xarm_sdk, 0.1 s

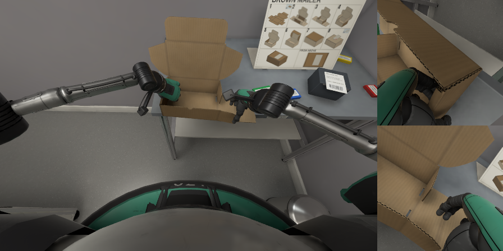R 411 -177 66, 1 11 -99, 99 -12 0, 68, tips 16 4 125, 24 87 126, 6 87 125, -10 40 66, -22 39 60. L 521 97 33, 61 31 -73, 4 91 41, 17, tips 14 -26 123, 24 -59 126, 6 -56 125, -10 -41 62, -22 -40 56. Base. Head 0 57. Camera 89 0 514, 50 0 -87, 0 -100 0
right.set_servo_cartesian([410.5, -177.2, 65.8, 179.9, -6.1, 83.3])
right.set_gripper_position(603)
right.move_thumb(15.5, 4.0, 125.0)
right.move_index(23.9, 86.9, 125.5)
right.move_middle(6.3, 87.3, 125.3)
right.move_ring(-10.1, 40.4, 65.8)
right.move_little(-21.7, 38.7, 59.6)
left.set_servo_cartesian([520.8, 96.6, 32.5, 150.7, 32.7, 160.7])
left.set_gripper_position(146)
left.move_thumb(13.8, -25.8, 123.4)
left.move_index(24.3, -59.0, 125.7)
left.move_middle(5.7, -55.7, 125.1)
left.move_ring(-9.6, -41.1, 62.2)
left.move_little(-21.7, -40.2, 56.2)
base.move(0.0, 0.0, 0.0)
head.move(0.1, 57.2)

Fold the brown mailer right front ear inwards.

right.set_servo_cartesian([411.6, -177.1, 60.5, 180.0, -6.6, 83.3])
right.set_gripper_position(599)
right.move_thumb(14.5, 2.0, 125.0)
right.move_index(23.9, 85.9, 125.5)
right.move_middle(6.3, 86.5, 125.4)
right.move_little(-21.4, 38.8, 59.6)
left.set_servo_cartesian([522.8, 98.4, 26.8, 150.0, 33.7, 160.6])
left.set_gripper_position(15)
left.move_thumb(15.9, -29.5, 123.2)
left.move_index(23.5, -54.4, 124.8)
left.move_middle(6.4, -53.5, 123.9)
left.move_ring(-9.6, -41.2, 62.1)
left.move_little(-21.4, -40.2, 56.0)
base.move(-0.2, -0.2, 0.0)
